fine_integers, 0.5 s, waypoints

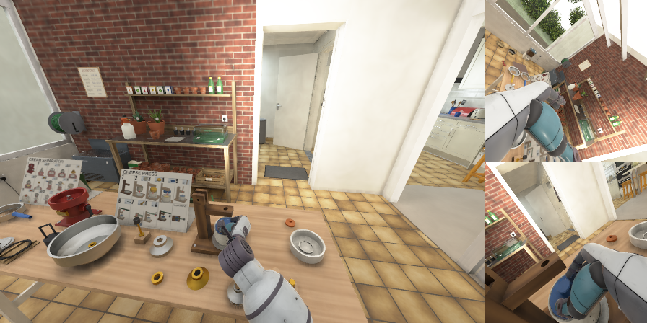R 775 -53 121, 74 46 -50, 51 -86 -4, 34, tips 21 21 153, 21 95 155, 9 54 92. L 567 490 727, 80 -59 -12, -56 -80 20, 119, tips 21 13 152, 30 -130 154, 6 -130 154. Base. Camera 217 -17 673, 90 -17 -40, -18 -98 0
77543,-5252,12121,-24071,-6328,-13789,3369,2134,2072,15310,2139,9531,15465,854,5431,9250,56685,49017,72682,19687,-4280,16387,11900,2137,1350,15194,2995,-12956,15361,580,-13007,15449,0,0,0

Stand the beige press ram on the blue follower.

70784,-9801,14673,-23961,-7226,-13300,3415,2153,2029,15310,2093,9560,15459,853,5440,9273,56679,49015,72682,19686,-4279,16387,11900,2133,1348,15195,2995,-12955,15362,580,-13005,15450,1,0,-1
